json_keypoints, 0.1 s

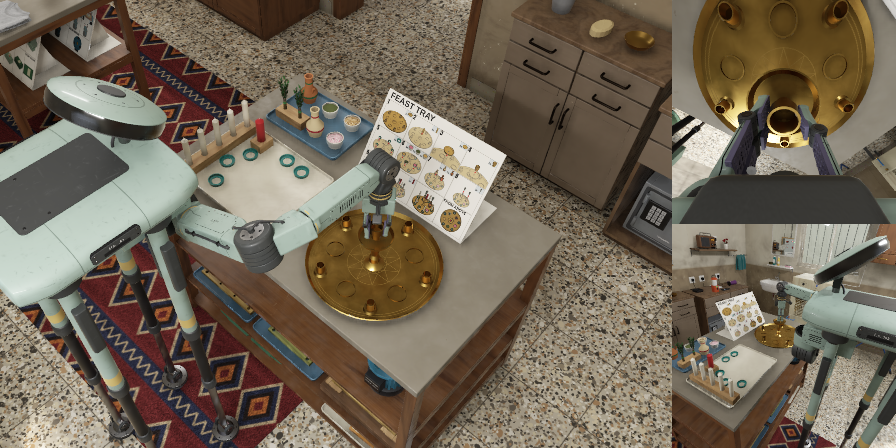R 590 -395 962, 0 0 -100, 60 -80 0, 35. Base. Camera -315 -1086 2377, 46 43 -78, 69 -73 1
{"arm": {"points": [590.1, -394.5, 1081.6, 573.7, -372.6, 961.5, 606.7, -417.0, 961.7]}, "base": [0.0, 0.0, 0.000]}

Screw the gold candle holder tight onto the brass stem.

{"arm": {"points": [589.4, -395.1, 1081.8, 583.8, -373.1, 961.8, 594.9, -417.6, 961.8]}, "base": [0.0, -0.2, 0.000]}
